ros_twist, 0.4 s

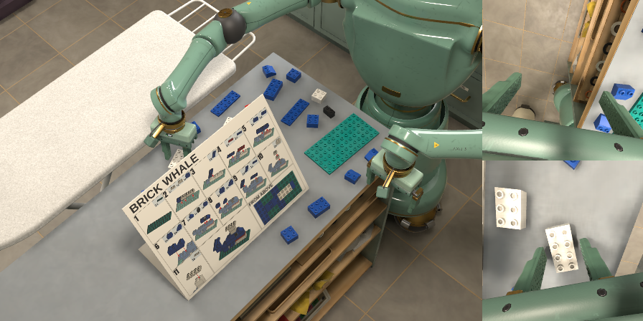R 706 -377 867, 17 4 -98, 21 -98 -1, 48. L 554 165 914, -1 1 -100, -20 -98 0, 110. Base. Camera 1298 337 2179, -42 -36 -83, -54 84 -8

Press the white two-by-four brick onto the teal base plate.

right_twist: {linear: {x: 0.001, y: -0.002, z: -0.005}, angular: {x: 0.00, y: 0.00, z: 0.00}}
right_gripper: {position: 0.008}
left_twist: {linear: {x: 0.000, y: 0.000, z: 0.000}, angular: {x: 0.00, y: 0.00, z: 0.00}}
left_gripper: {position: 0.110}
cmd_vel: {linear: {x: 0.000, y: 0.000}, angular: {z: 0.000}}
